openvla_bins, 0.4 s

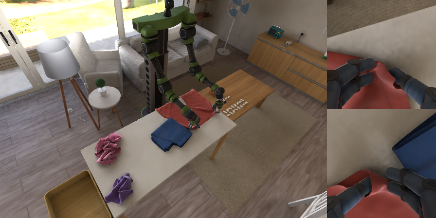R 278 180 1632, -5 67 74, -93 23 -27, 13, tips 0 -16 145, 12 14 146, -12 14 146. L 541 19 1805, -8 60 80, 28 78 -56, 20, tips 0 19 145, 12 -17 146, -12 -17 146. Base. Camera 2140, 5 -66 -75

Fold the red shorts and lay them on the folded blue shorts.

129 128 127 128 128 128 38 128 130 129 128 126 129 128 126 129 129 128 128 128 128 128 46 128 124 127 128 132 127 128 132 128 128 128 128
